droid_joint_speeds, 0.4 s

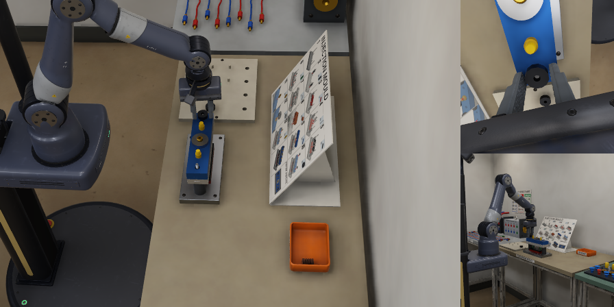R joints -10 28 94 0 58 -87, 467 69 140, 0 -1 -100, -99 -13 0, 34. Torso joints 539. Base. Camera 698 -1220 1523, -8 64 -77, 100 8 -4

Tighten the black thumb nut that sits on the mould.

[0.00, -0.01, 0.00, 0.01, 0.00, -2.10, 0.69, 0.000, 0.000, 0.000, 0.000]
